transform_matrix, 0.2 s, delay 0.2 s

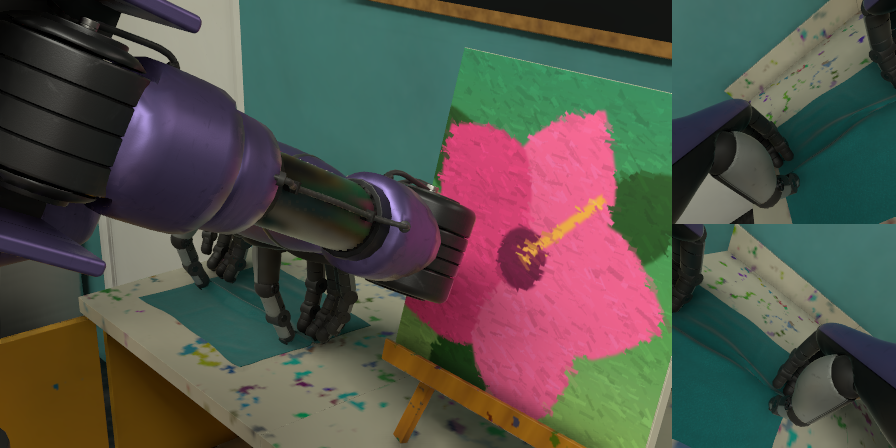R 644 210 27, -1 1 -100, 100 -2 -1, 14, tips 26 59 218, 37 101 219, 7 99 219, -22 99 213, -48 100 191. L 650 487 25, 1 0 -100, -100 1 -1, 27, tips 27 -57 216, 36 -109 218, 7 -110 218, -22 -108 213, -48 -111 191. Camera -277 -1143 824, 56 75 -36, 80 -60 -2
right matrix: 0.018 1.000 -0.006 0.644 1.000 -0.018 0.005 0.210 0.005 -0.006 -1.000 0.027; gripper: 0.014; thumb: 0.026 0.059 0.218; index: 0.037 0.101 0.219; middle: 0.007 0.099 0.219; ring: -0.022 0.099 0.213; little: -0.048 0.100 0.191
left matrix: -0.011 -1.000 0.008 0.650 -1.000 0.011 -0.001 0.487 0.001 -0.008 -1.000 0.025; gripper: 0.027; thumb: 0.027 -0.057 0.216; index: 0.036 -0.109 0.218; middle: 0.007 -0.110 0.218; ring: -0.022 -0.108 0.213; little: -0.048 -0.111 0.191

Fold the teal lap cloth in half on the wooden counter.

right matrix: 0.019 1.000 0.002 0.645 1.000 -0.019 0.003 0.209 0.003 0.002 -1.000 0.023; gripper: 0.000; thumb: 0.026 0.069 0.218; index: 0.037 0.093 0.219; middle: 0.007 0.091 0.219; ring: -0.022 0.090 0.213; little: -0.049 0.091 0.191
left matrix: -0.012 -1.000 0.002 0.649 -1.000 0.012 0.001 0.487 -0.001 -0.002 -1.000 0.022; middle: 0.007 -0.111 0.218; ring: -0.022 -0.107 0.213; little: -0.048 -0.111 0.192
